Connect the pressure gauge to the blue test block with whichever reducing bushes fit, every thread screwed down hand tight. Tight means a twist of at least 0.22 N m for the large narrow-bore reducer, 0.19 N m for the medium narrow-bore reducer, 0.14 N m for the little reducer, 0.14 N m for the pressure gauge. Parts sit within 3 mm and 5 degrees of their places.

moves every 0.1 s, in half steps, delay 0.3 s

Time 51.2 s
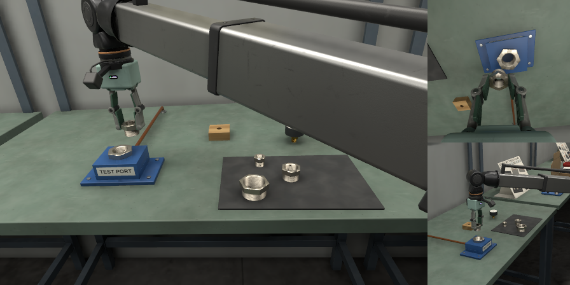C526 R445561401500600500401500511036e462508383

R498500497
hold
hold
hold
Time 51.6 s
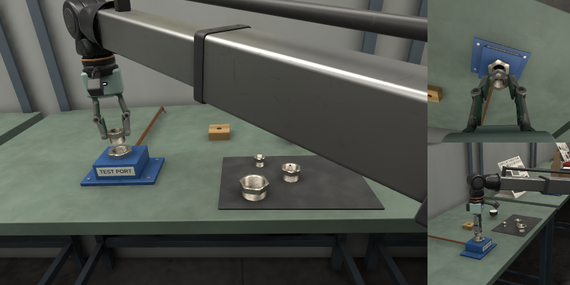C526 R439563397500600500403500475036e456509379

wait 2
R500514500
R500530500
R500536500
R500528500
R502514499
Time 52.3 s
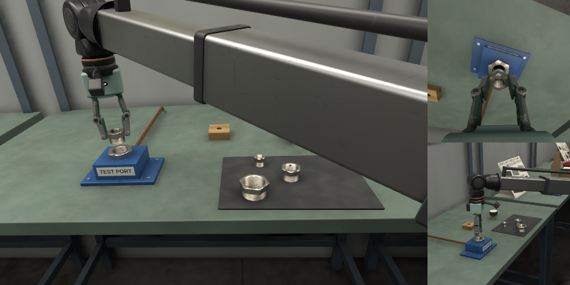C526 R439563397500600500403500474036e457510379

hold
hold
hold
R500504500
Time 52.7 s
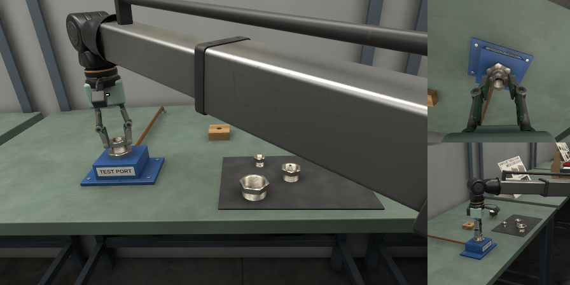C526 R439568397500600500403500474036e457515379

R500510500
hold
R500506500500508500500
R500506500500548500500
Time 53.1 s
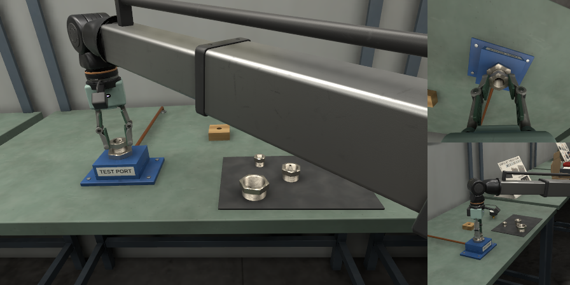C526 R439569397500600500403500474036e457515379

R499506498500594500500
R499506498500628500500
R500506500500640500500
R500506500500644500500
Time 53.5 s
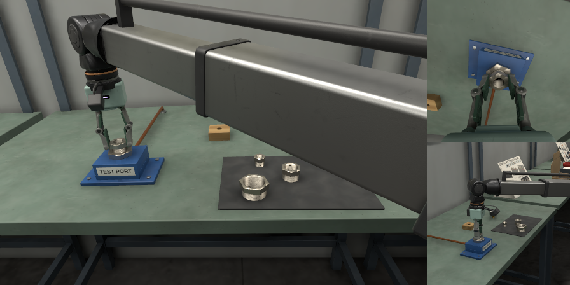C526 R439569397500600500401500489036e457516379

R500506500500646500500
R500506500500646500500
R500506500500644500500
R500506500500644500500
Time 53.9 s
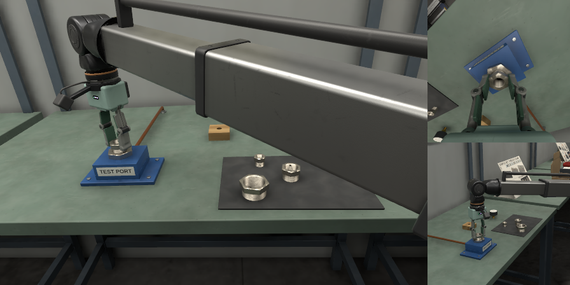C526 R439569397500600500424500565036e457516379

R500506500500644500500
R500506500500646500500
R500506500500646500500
R500506500500646500500
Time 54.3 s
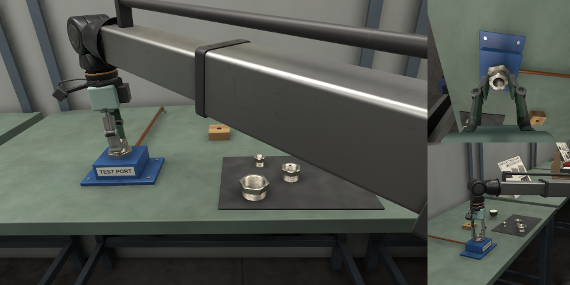C526 R439569397500600500501500600036e457516379

R500504500500644500500
R500504500500644500500
R500504500500644500500
R500504500500644500500
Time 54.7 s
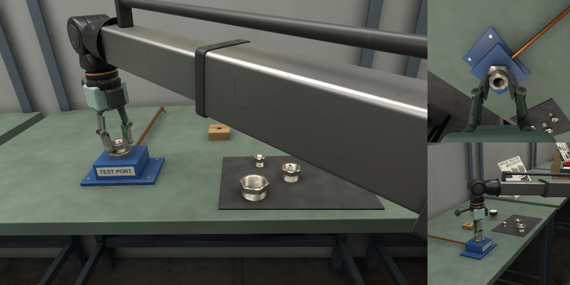C526 R439570397500600500577500564036e457516379

R500504500500644500500
R500504500500646500500
R499504498500646500500
R499504498500646500500
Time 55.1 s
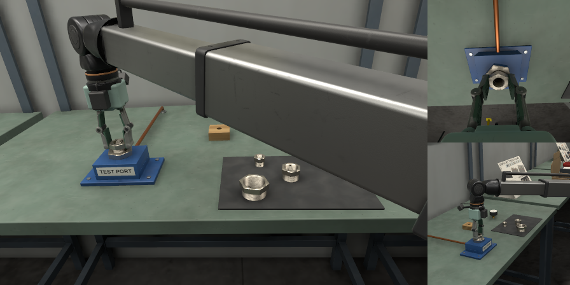C526 R439570397500600500599500483036e457516379

R499504498500644500500
R499504498500644500500
R499504498500638500500
R499504498500602500500
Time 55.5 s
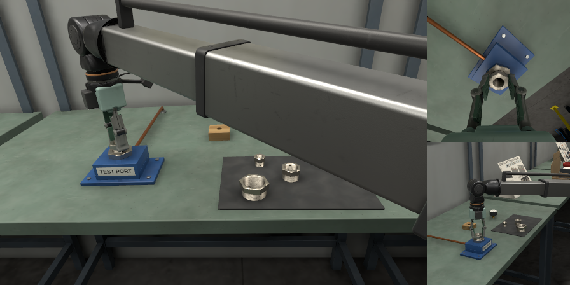C526 R439570397500600500551500414036e457516379

R500504500500558500514
R500504500500524500500
hold
hold
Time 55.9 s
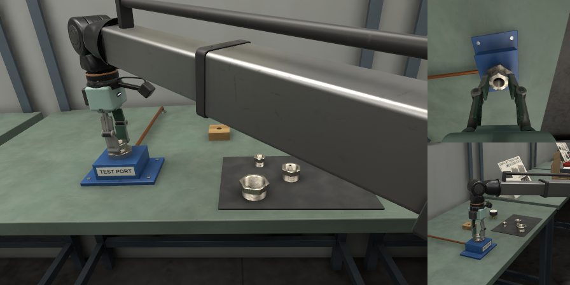C526 R439570397500600500480500402036e457516379

R500500500500492500500
R500500500500450500500
R500500500500404500500
R499498498500368500500
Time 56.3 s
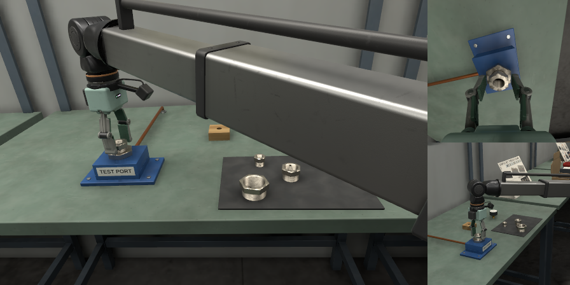C526 R439570397500600500474500403051e457516379

R499498498500356500500
R498498501500354500500
R500500500500354500500
R500500500500352500500
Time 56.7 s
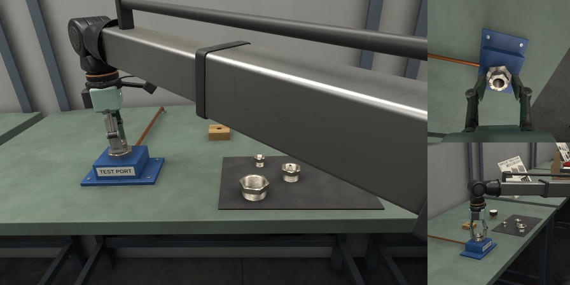C526 R439570397500600500530500405051e457516379

R500500500500352500500
R500498500500352500500
R500498500500354500500
R500498500500354500500
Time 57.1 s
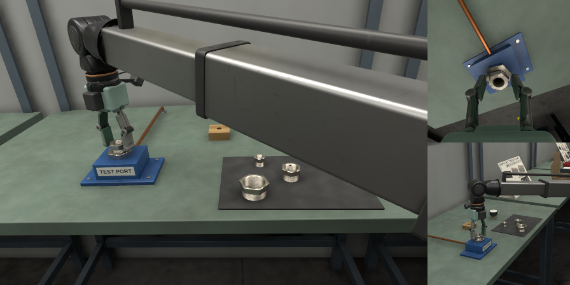C526 R439570397500600500593500463051e457516379

R500500500500352500500
R500500500500352500500
R500500500500352500500
R500498500500354500500
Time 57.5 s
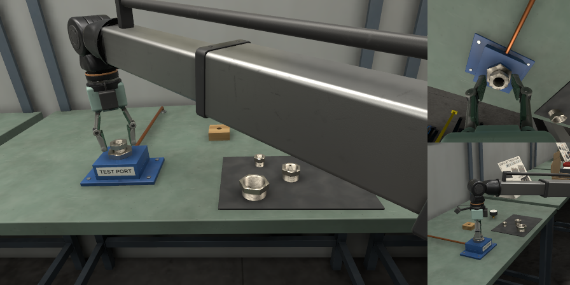C526 R439570397500600500587500549051e457516379

R500498500502354499500
R500498500502352499500
R500500500500352500500
R500500500500352500500
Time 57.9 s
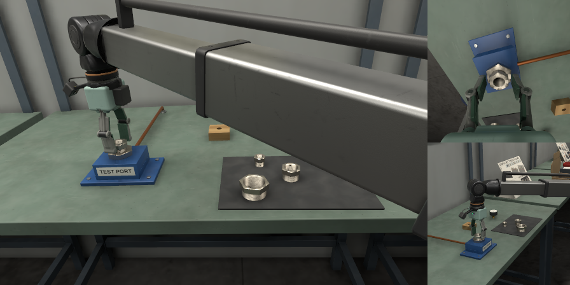C526 R439570397500600500517500599051e457516379

R500500500500354500500
R500500500500354500500
R500498500500354500500
R500498500500364500500
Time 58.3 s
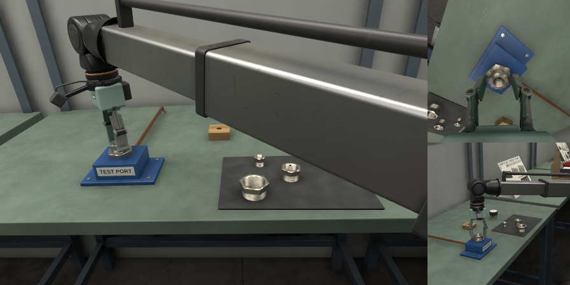C526 R439569397500600500434500575051e457516379

R500498500500382500460
R500500500500422500460
R500500500500460500460
hold
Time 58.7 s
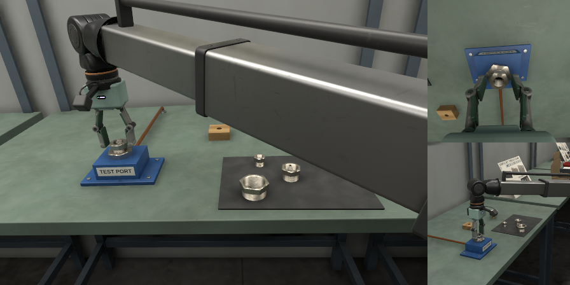C526 R439569397500600500400500499051e457515379

R500500500500498500463
hold
hold
hold
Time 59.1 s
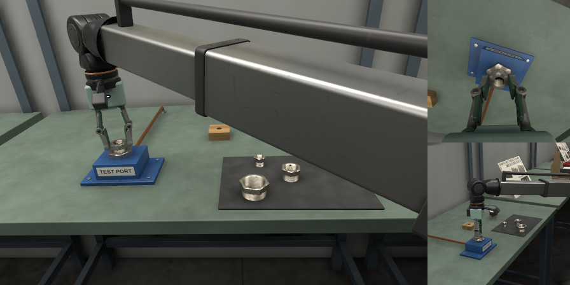C526 R439569397500600500403500474037e457515379

R500500500500548500500
R500500500500596500500
R500502500500632500500
R500502500500640500500
R500502500500644500500
R500502500500644500500
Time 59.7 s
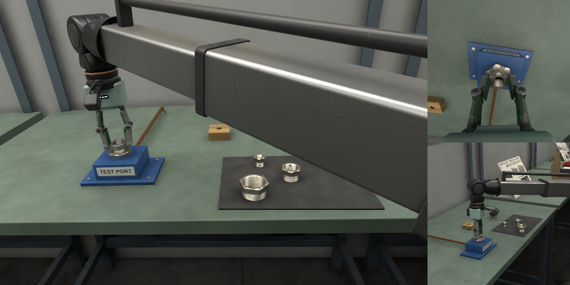C526 R439569397500600500400500497036e457515379

R500502500502644499500
R500500500500644500500
R500502500500644500500
R500502500500644500500
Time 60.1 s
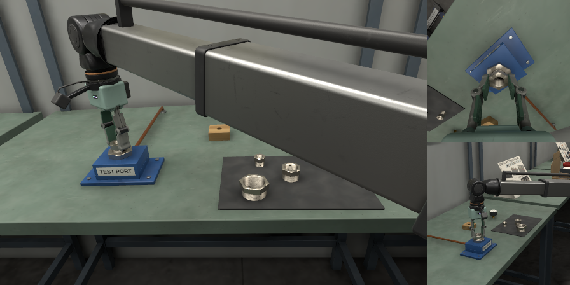C526 R439569397500600500433500574036e457515379

R500502500500642500500
R500502500500642500500
R500502500500644500500
R500502500500644500500
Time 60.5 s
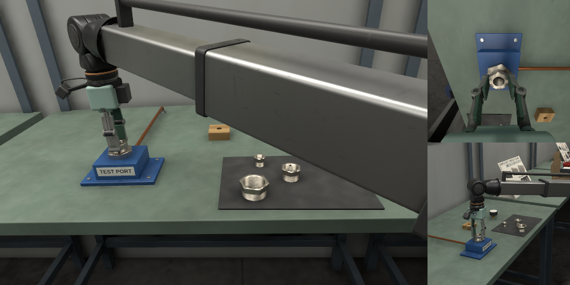C526 R439569397500600500513500599036e457515379

R500502500500644500500
R499502498500644500500
R499502498500644500500
R499500498500644500500
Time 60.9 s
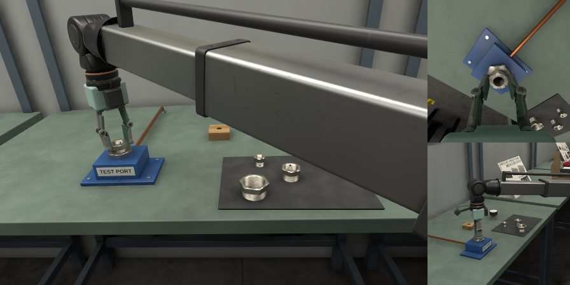C526 R439569397500600500584500555036e457516379

R499502498500642500500
R499502498500642500500
R499502498500644500500
R499502498500644500500
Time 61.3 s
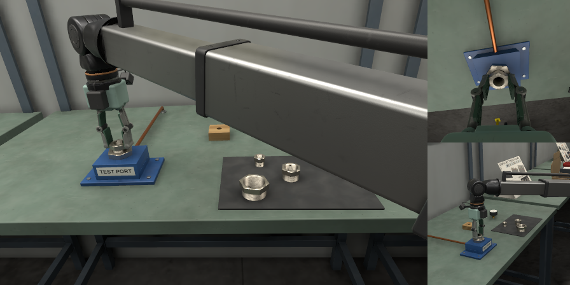C526 R439569397500600500596500471036e457516379

R499502498500644500500
R499502498500636500500
R499500498500600500500
R499500498500558500514
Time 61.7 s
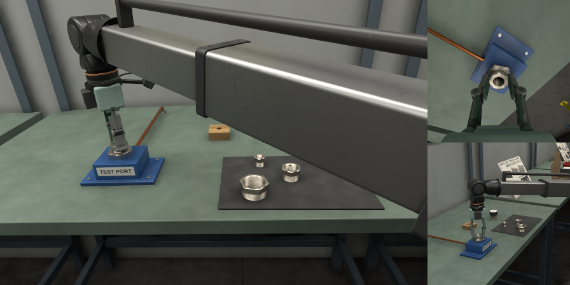C526 R439570397500600500540500409036e457516379

hold
hold
R500500500
R501500502500492500500
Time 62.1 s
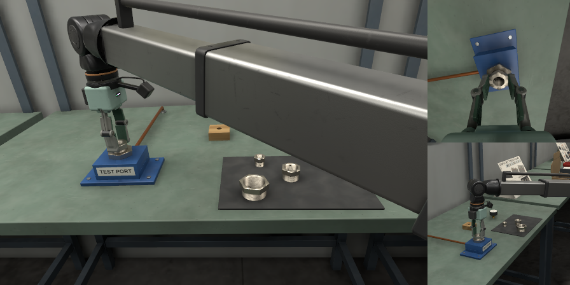C526 R439570397500600500477500403036e457516379

R501500502500450500500
R500500500500402500500
R500500500500368500500
R500500500500356500500
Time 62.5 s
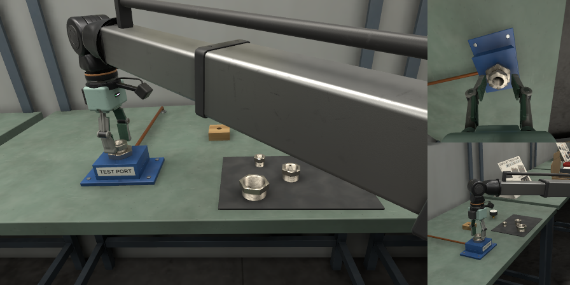C526 R439570397500600500475500403051e457516379

R500500500500354500500
R500500500500354500500
R500500500500354500500
R500500500500352500500
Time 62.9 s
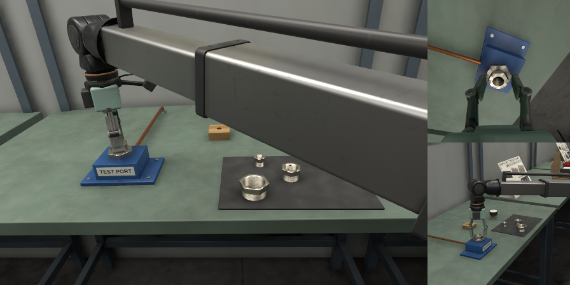C526 R439570397500600500541500409051e457516379

R500500500500352500500
R500500500500352500500
R500500500499354498500
R500500500499354498500
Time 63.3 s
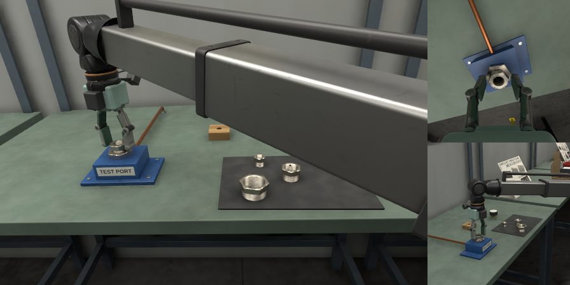C526 R439570397500600500596500474051e457516379

R500500500500352500500
R500500500500352500500
R500500500500352500500
R498500501500354500500
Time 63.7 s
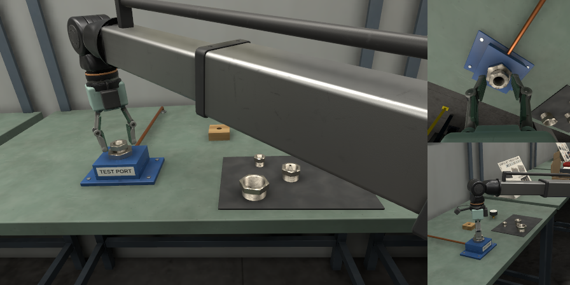C526 R439570397500600500581500558051e457516379

R498500501500354500500
R500500500500352500500
R500500500500352500500
R500500500500352500500
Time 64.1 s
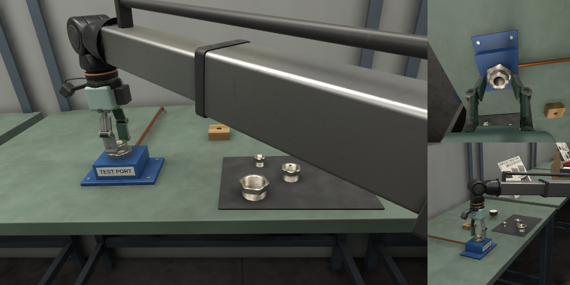C526 R439570397500600500505500600051e457516379

R500500500500354500500
R500500500500354500500
R500500500500364500500
R500500500500382500460
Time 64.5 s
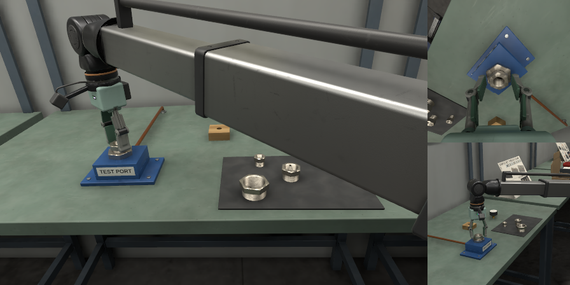C526 R439570397500600500426500567051e456516379

R500500500500422500460
R500500500500460500460
hold
hold
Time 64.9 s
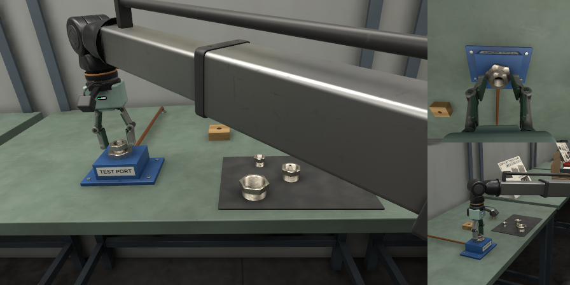C526 R439570397500600500400500491051e456516379

hold
hold
R500500500500502500460
R500500500500500500490
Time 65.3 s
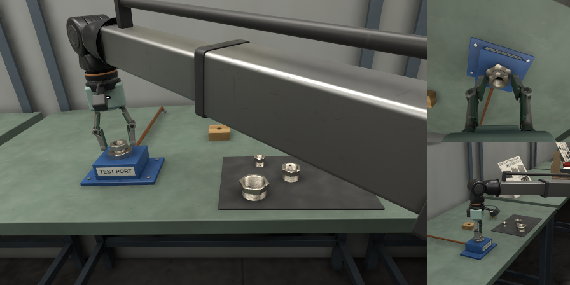C526 R439570397500600500404500474051e456516379

R500500500500500500490
R500500500500500500490
hold
hold
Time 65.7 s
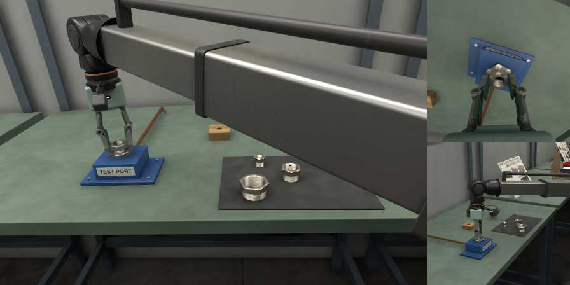C526 R439570397500600500403500474036e456516379

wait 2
R500502500500548500500
R500502500501596502500
R500502500501632502500
R500502500500642500500
R500502500500644500500
R500502500500644500500
